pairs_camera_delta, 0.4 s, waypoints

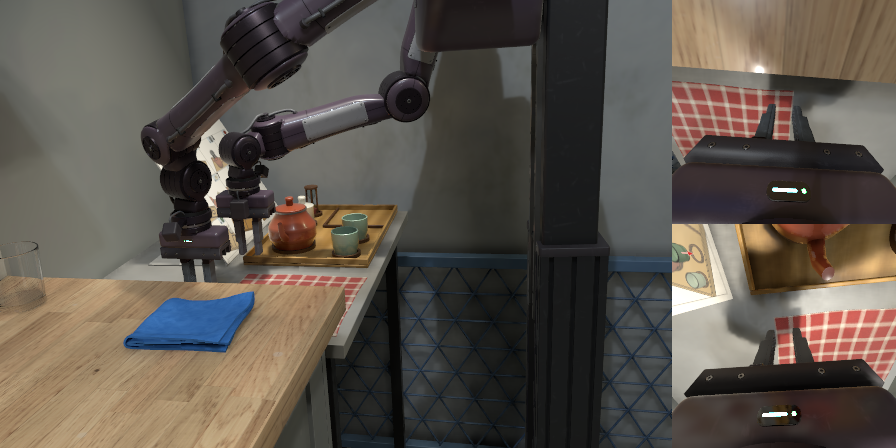R -178 51 1398, 7 95 30, 97 1 -25, 24. L -236 123 1183, 7 95 30, -97 -1 26, 24. Base. Camera 515, -7 -95 -30

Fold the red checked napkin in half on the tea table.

R: position x=+1 y=+44 z=+14 rotation rx=-0.4 ry=+0.6 rz=+0.2 | L: position x=+0 y=+44 z=+12 | base forward=+0 left=+0 turn_left=+0.0
